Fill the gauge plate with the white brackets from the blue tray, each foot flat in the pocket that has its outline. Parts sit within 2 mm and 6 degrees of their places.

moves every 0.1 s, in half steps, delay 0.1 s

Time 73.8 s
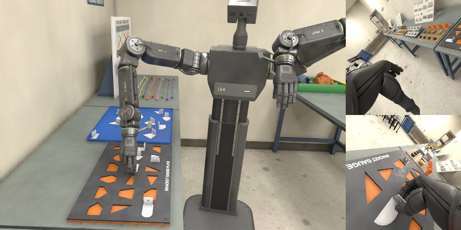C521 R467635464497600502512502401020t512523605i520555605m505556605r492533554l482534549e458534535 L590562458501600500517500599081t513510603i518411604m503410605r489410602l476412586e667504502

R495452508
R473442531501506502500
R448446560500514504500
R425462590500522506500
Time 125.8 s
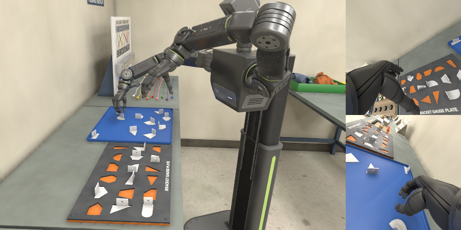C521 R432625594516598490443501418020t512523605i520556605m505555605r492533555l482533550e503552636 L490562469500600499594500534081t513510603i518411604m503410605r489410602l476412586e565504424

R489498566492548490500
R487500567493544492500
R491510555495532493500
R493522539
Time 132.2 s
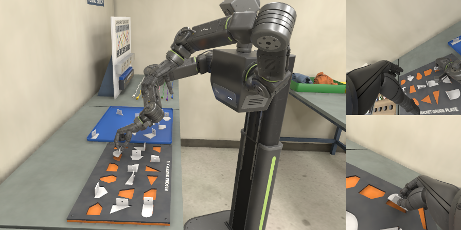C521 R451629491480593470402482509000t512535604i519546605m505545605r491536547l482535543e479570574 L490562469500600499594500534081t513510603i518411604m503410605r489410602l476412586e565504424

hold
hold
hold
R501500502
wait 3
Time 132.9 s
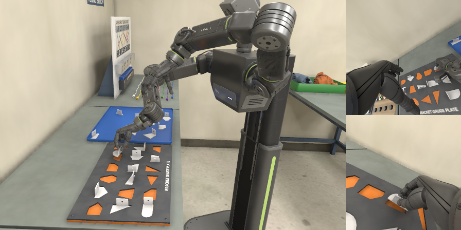C521 R451630491480593470402482509000t512535604i519546605m505545605r491536547l482535543e479570574 L490562469500600499594500534081t513510603i518411604m503410605r489410602l476412586e565504424

R503502501503492501500t500513495m500494498
R503506501503484501500
R503510501503484501500
R503512501500488500500
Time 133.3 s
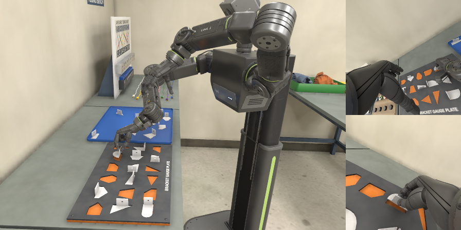C521 R451631491481593470402481503000t512535604i519546605m506546606r491536547l482535543e479570576 L490562469500600499594500534081t513510603i518411604m503410605r489410602l476412586e565504424

R503514501
R503514501e501502497
R506510504
R507504506
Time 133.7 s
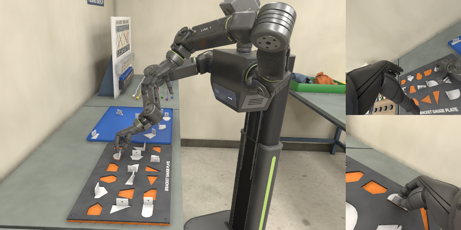C521 R451633491482593469402481500000t512535604i519546605m506546606r491536547l482535543e479571576 L490562469500600499594500534081t513510603i518411604m503410605r489410602l476412586e565504424

R506502504502500495500m499493496
R501500504505500492500
R498500501507500489500
R497500499506498487500
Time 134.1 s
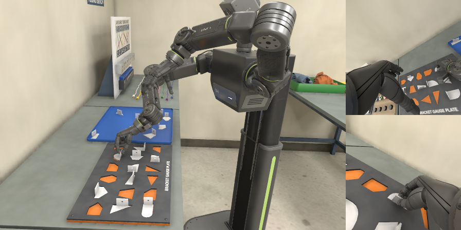C521 R451634491485595471401485500000t512535604i519546605m505545605r491536547l482535543e479570576 L490562469500600499594500534081t513510603i518411604m503410605r489410602l476412586e565504424

R495502498506500487500
R495502498507500489500
R495502498503500492500
hold
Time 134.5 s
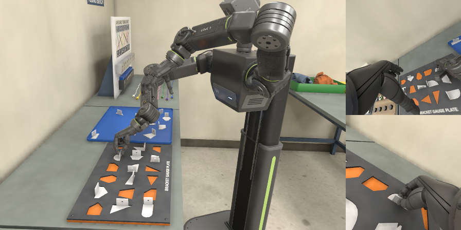C521 R451634491491596474400491499000t512535604i519546605m505545605r491536547l482535543e479569575 L490562469500600499594500534081t513510603i518411604m503410605r489410602l476412586e565504424

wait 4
Rt500510497i500496499m500495498
Rt500503499i500499499m500498499
Rt500499500i500501500m500501500
Rt500499500
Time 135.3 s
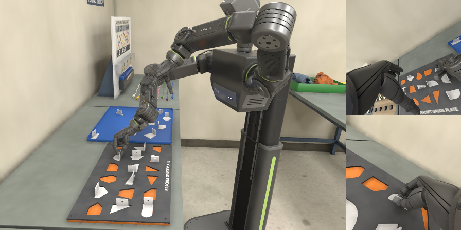C521 R450634491492596474400492499001t512533605i520547605m505546605r491536547l482535543e479569574 L490562469500600499594500534081t513510603i518411604m503410605r489410602l476412586e565504424

Rt500498500i500502500m500502500
Rt500498500i500503500m500503500
Rt500494499i500506500m500506500r500499501l500500501
Rt500491500i500508501m500508500r500498503
Ri500506500r500499505l500498504
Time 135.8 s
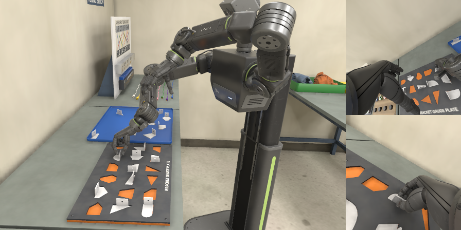C521 R450634491492596474400492499012t512528604i520552605m505552605r492535548l482535543e479569574 L490562469500600499594500534081t513510603i518411604m503410605r489410602l476412586e565504424

Rm500504500r500499504l500499503
Rt501498500l501498505
Rr500500502
Rl501499503
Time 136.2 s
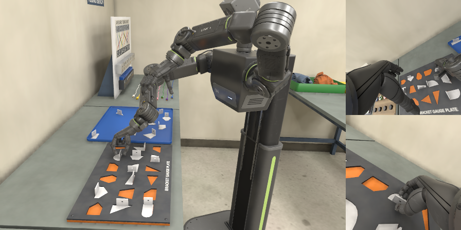C521 R450634491492596474400492499020t513523605i520555605m505556605r492534552l482533548e479569574 L490562469500600499594500534081t513510603i518411604m503410605r489410602l476412586e565504424

Rr500500502
R501494502r500500502
R501476504
R497456510r500500502
R479446534502494499500r500500501e491460538
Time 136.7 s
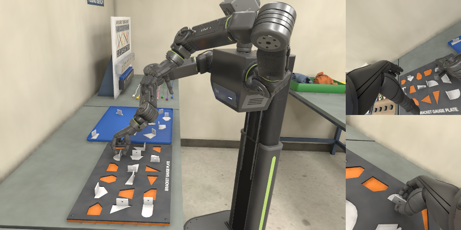C521 R450633491492596474400492499020t513523605i520555605m505556605r492534555l482532550e479568575 L490562469500600499594500534081t513510603i518411604m503410605r489410602l476412586e565504424

R458448563504488499500e491454561
R437464592506482500500e496454591
R429480612506476500500e504466601
R426490622508472499500e512472605
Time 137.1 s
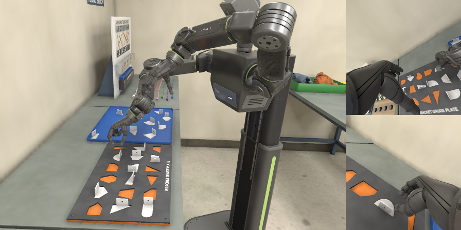C521 R443626501494597476401492493020t513523605i520555605m505556605r492534555l482532550e478561587 L490562469500600499594500534081t513510603i518411604m503410605r489410602l476412586e565504424

R429496629508470499500e517470602
R432498632508470499500
R438498635508472499500
R443496637508472499500
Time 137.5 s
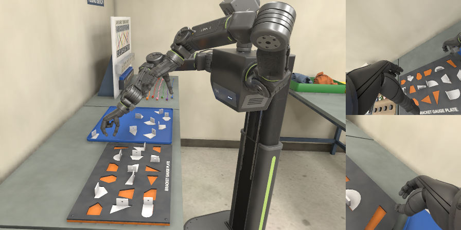C521 R432625521499598480403494476020t513523605i520555605m505556605r492534555l482532550e481556604 L490562469500600499594500534081t513510603i518411604m503410605r489410602l476412586e565504423

R450498639509470501500e528470573
R455496641509470501500
R462498643509470501500
R466496643507472502500
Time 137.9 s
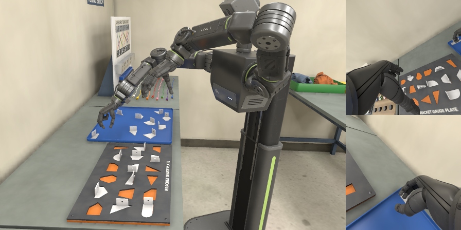C521 R424625543502599485408496460020t513523605i520555605m505556605r492534555l482532550e486552616 L490562469500600499594500534081t513510603i518411604m503410605r489410602l476412586e565505424

R473496645508472503500
R480496646508470503500
R487496646510470503500
R493496646510468503500e540522549
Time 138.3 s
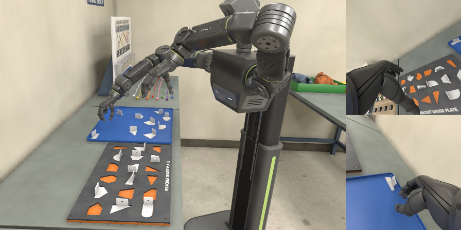C521 R419625567503599489416497446020t513523605i520555605m505556605r492534555l482532550e493553626 L490562469500600499594500534081t513510603i518411604m503410605r489410602l476412586e565505424

R499498646508468503500e538522543
R506498645508468505500e538516539
R510498646508470505500
R516496644508470505500
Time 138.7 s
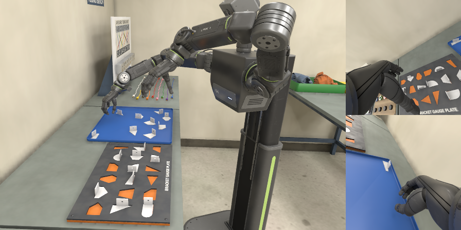C521 R418625590503600494426498433020t513523605i520555605m505556605r492534555l482532550e499556633 L490562469500600499594500534081t513510603i518411604m503410605r489410602l476412586e565504424

R521496642508470505500
R524496630506474504500
R523500613506478504500
R518510583
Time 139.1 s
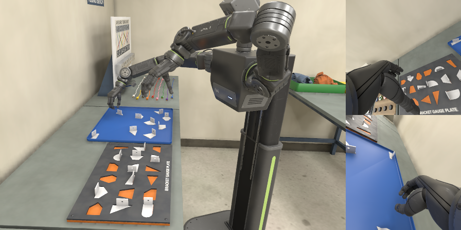C521 R421625613501600498437499422020t513523605i520555605m505556605r492534555l482532550e504557637 L490562469500600499594500534081t513510603i518411604m503410605r489410602l476412586e565504423

R513522553503492501500
R508522527
hold
hold
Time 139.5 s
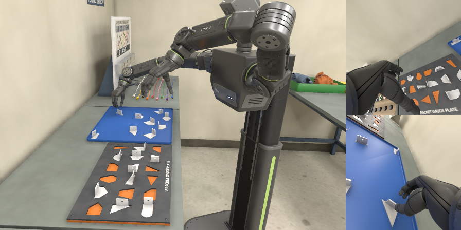C521 R423628621500600499441499419020t513523605i520555605m505556605r492534555l482532550e504559637 L490562469500600499594500534081t513510603i518411604m503410605r489410602l476412586e565504423

hold
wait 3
R503496497
R504496494
hold
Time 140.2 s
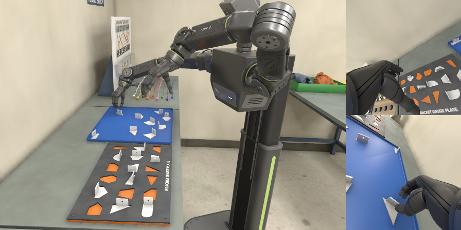C521 R423629622500600500441500419020t513523605i520555605m505556605r492534555l482532550e504559637 L490562469500600499594500534081t513510603i518411604m503410605r489410602l476412586e565504423

hold
hold
hold
R504510499t500505500i500496500m500495500
R504522499
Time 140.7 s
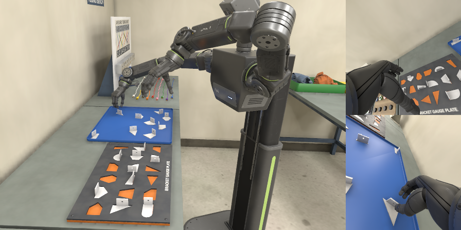C521 R423629621500600500441500419019t513523605i520555605m505555605r492534555l482532550e504559637 L490562469500600499594500534081t513510603i518411604m503410605r489410602l476412586e565504423

R504530499t500505500m500495500
R504532499503500501500t500505500i500496500m500494500
R504526499t500505500i500496500m500495500
R503520497t500505500i500496500m500494500
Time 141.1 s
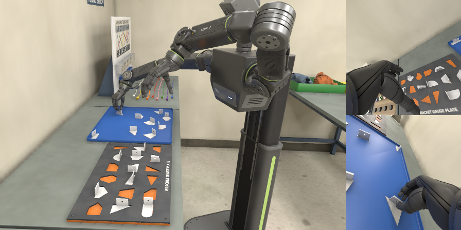C521 R423634621500600500441500419006t513530605i520550605m505548606r492534555l482532550e503562636 L490562469500600499594500534081t513510603i518411604m503410605r489410602l476412586e565504423

Rt500505500i500496500m500494500
Rt500505500i500496501
R502500499500500500500t500500499i500496500m500500499
Rt500502499i500496500m500498499
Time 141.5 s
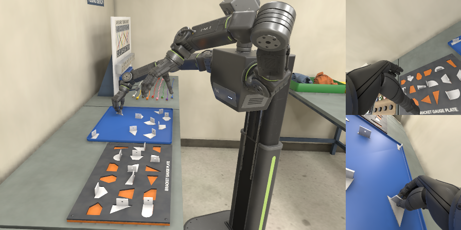C521 R423635621500600501441500419001t513532605i520545606m506545607r492534555l482532550e503562635 L490562469500600499594500534081t513510603i518411604m503410605r489410602l476412586e565504423

Rt500508497i500498498m499494497
R502494499t501514496i499497498m499492497r500500498l500501498
R504476499t501517494i498495497m499491496l501500498
R505452496r500500497
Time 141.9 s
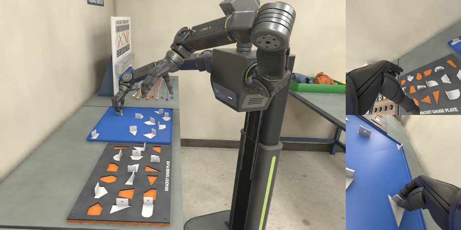C521 R423635621500600500441500419000t513534605i520545605m505544606r492534554l482533548e503562635 L490562469501600499594500534081t513510603i518411604m503410605r489410602l476412586e565504424

R512426476500498500500t501514495l501500498
R523416448500496500500i499493497r500500498l500500498
R538432415500492500500r500500498l500500498e528462530
R547458388499488498500
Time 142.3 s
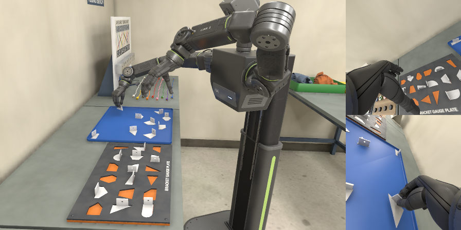C521 R425624615500600501442501418000t513533605i520545605m506544606r492534552l483533546e507556640 L490562469501600499594500534081t513510603i518411604m503410605r489410602l476412586e565504423

R556480370499486498500i499494498r500500498l500500498
R559492362499486498500
R560496360499484498500
R560496360499484498500r500501498l500501499
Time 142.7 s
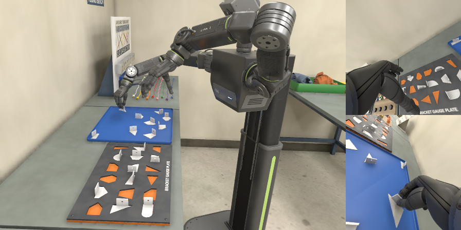C521 R434622594500600501449501414000t513534605i520545605m506544606r492533550l482533544e509554641 L490562469501600499594500534081t513510603i518411604m503410605r489410602l476412586e565504424

R560498360499484496500
R560498360499484496500e467494476
R560498360499484498500
R560498360499484498500
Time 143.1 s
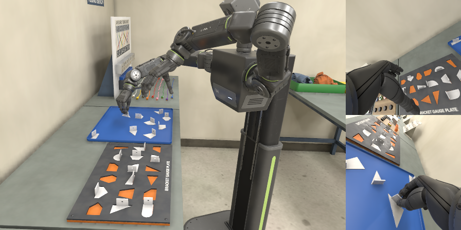C521 R443622572502600502456502410000t513534605i520545605m506544606r492534548l482534544e505554638 L490562469500600499594500534081t513510603i518411604m503410605r489410602l476412586e565504424

R560498360499484498500r500501499l500501499
R560498360499484498500
R560498360499484498500e439494435
R560498360499484498500
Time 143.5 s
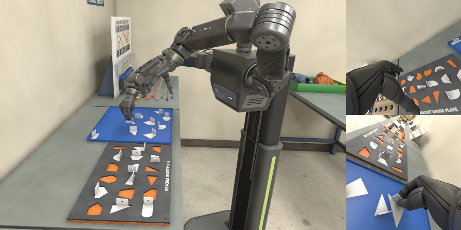C521 R452622550503600502464503407000t513534605i520545605m506544606r492535547l482535543e497554630 L490562469500600499594500534081t513510603i518411604m503410605r489410602l476412586e565504424

R561496361501486497500
R561496361501486497500
R559496362500486500500
R559498362500484500500
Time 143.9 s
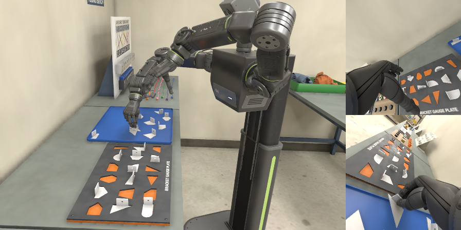C521 R461621528504600503472504404000t513534605i520545605m506544606r492535547l482535543e487554617 L490562469500600499594500534081t513510603i518411604m503410605r489410602l476412586e565504424

R559498362500484500500e450504384
R561498361499484498500e456504378
R561498361499484498500e464506377
R561498361499484498500e473510371
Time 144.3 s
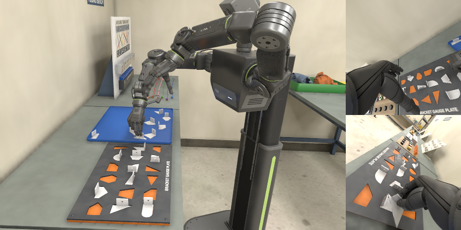C521 R470621506504600504481505402000t513534605i520545605m506544606r492535547l482535543e479554598 L490562469500600499594500534081t513510603i518411604m503410605r489410602l476412586e565504424

R559498362500486500500e481510366
R560498364500486500500e491512362
R558498365500486500500e500510365
R557500367500486500500e510514368
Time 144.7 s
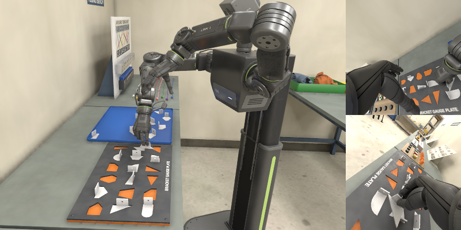C521 R480622484505600505489506401000t513534605i520545605m506544606r492535547l482535543e477556577 L490562469500600499594500534081t513510603i518411604m503410605r489410602l476412586e565504424

R550512383500488500500e517520380
R541526405e521530402
R528540438498494501500e518532435
R514544469e514530463
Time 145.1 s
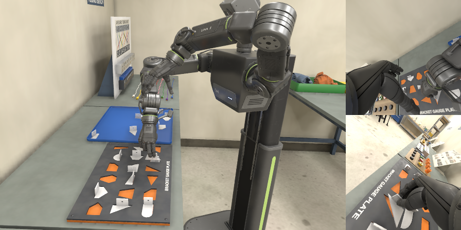C521 R487625467505600506494507400000t513534605i520545605m506544606r492535547l482535543e480559559 L490562468500600499594500534081t513510603i518411604m503410605r489410602l476412586e565504424

R507536489
R502520499498500501500
hold
hold
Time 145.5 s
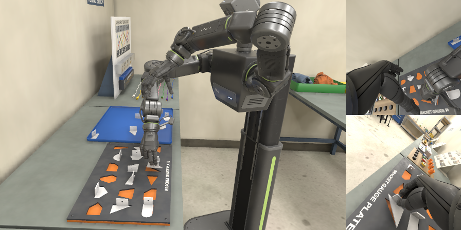C521 R487629465505600506495506400000t513534605i520545605m506544606r492535547l482535543e481562557 L490562469500600499594500534081t513510603i518411604m503410605r489410602l476412586e565504424

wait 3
R500498504
R498498507
hold
hold
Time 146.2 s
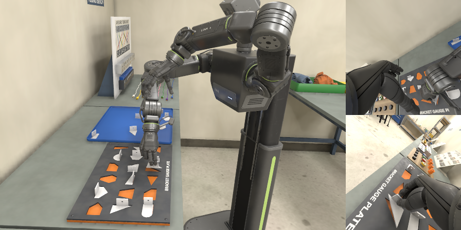C521 R487630466505600505495506400000t513534605i520545605m506544606r492535547l482535543e481562558 L490562469500600499594500534081t513510603i518411604m503410605r489410602l476412586e565504424

hold
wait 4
R503504501501486502500
R503508501500472504500
R503512501500472504500
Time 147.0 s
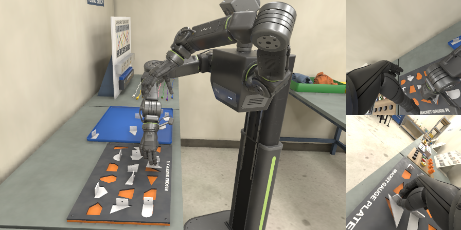C521 R487630466504600506498506400000t513534605i520545605m506544606r492535547l482535543e481563558 L490562469500600499594500534081t513510603i518411604m503410605r489410602l476412586e565504424

R501512502500480504500
R501514502501490502500
R501514502
R500512500
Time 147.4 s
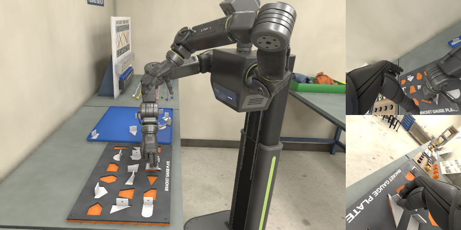C521 R487632466502600506509506401000t513534605i520545605m506544606r492535547l482535543e481565557 L490562469500600499594500534081t513510603i518411604m503410605r489410602l476412586e565504424

R497506499
R500502500497500503500
R501500502493500505500
R502500506489500506500
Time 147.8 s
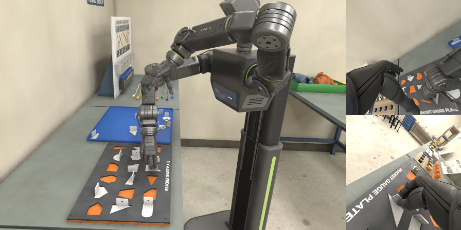C521 R486634465501600506510506401000t513534605i520545605m506544606r492535547l482535543e482566557 L490562469500600499594500534081t513510603i518411604m503410605r489410602l476412586e565504424

R503502507488500507500t500515494r499501499
R504504509489500506500
R505506509491500505500
R505504507493500505500
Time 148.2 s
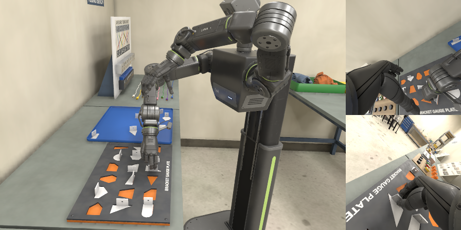C521 R486634466498600500509500400000t513534605i520545605m506544606r491536547l482535543e481566560 L490562469500600499594500534081t513510603i518411604m503410605r489410602l476412586e565504424

hold
hold
hold
hold
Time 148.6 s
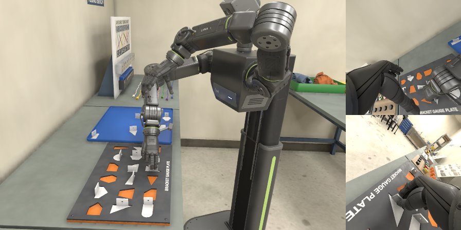C521 R487634466496600497510498400000t513533605i520546605m506544606r491536547l482535543e481567560 L490562469500600499594500534081t513510603i518411604m503410605r489410602l476412586e565504424

Rt500511496i499495498m499494497
Rt500504499i500498499m500498499
Rt500499500i500501500m500501500
Rt500499500i500501500m500501500
Rt500498500i500502500m500502500
Rt500498500i500503500m500502500
Rt500494500i500506500m500507500r500499501l500500501
Rt500491500i500509500m500510499l501498502
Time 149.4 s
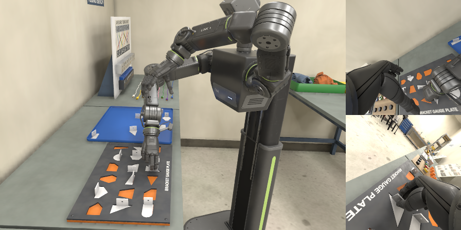C521 R487635466496600497510498400004t513531605i520548605m506547606r491536547l482535543e481567560 L490562469500600499594500534081t513510603i518411604m503410605r489410602l476412586e565504424

Ri500506500r500498505l500499503
Rr500499504l501498504
Rl500499505
Rr500500502
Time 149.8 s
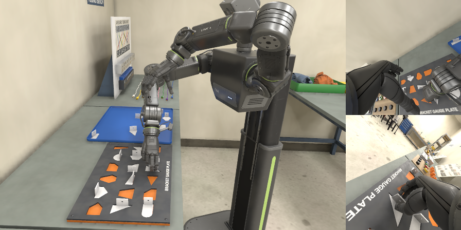C521 R487635466496600497510498400020t513523605i520555605m506556605r491534551l482533546e481567560 L490562469500600499594500534081t513510603i518411604m503410605r489410602l476412586e565504424

Rm499500500r500500502
hold
R501494504r500500502l501500501
R501476504e496480500
R500456511r500500502
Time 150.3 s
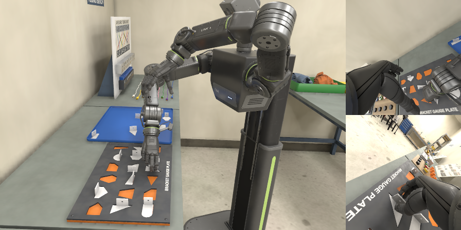C521 R487634466496600497510498400021t513522605i520555605m505556605r491534554l482532550e481566561 L490562469500600499594500534081t513510603i518411604m503410605r489410602l476412586e565504424

R491446538500498500500
R477446571
R464462603501496497500
R458478625501494497500
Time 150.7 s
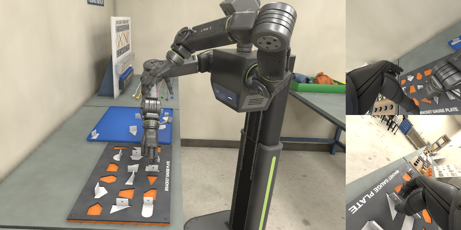C521 R485627472496600497510498401021t513522605i520555605m505556605r491534555l482532550e478560570 L490562468500600499594500534081t513510603i518411604m503410605r489410602l476412586e565504424

R453492635501492497500e497488627
R452498640501492497500e505490626
R452500640503492497500
R453500642503494497500
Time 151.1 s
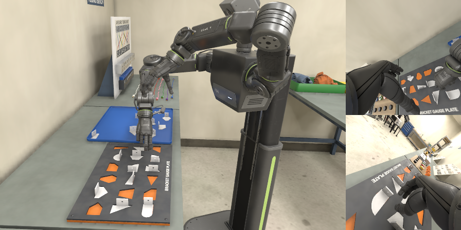C521 R477625493497600497514498401021t513522605i520555605m505556605r491534555l482532550e478558590 L490562469500600499594500534081t513510603i518411604m503410605r489410602l476412586e565504424

R453500642503494497500
R455500641503492497500
R452500640e541504604
R452498640501492497500e542498593
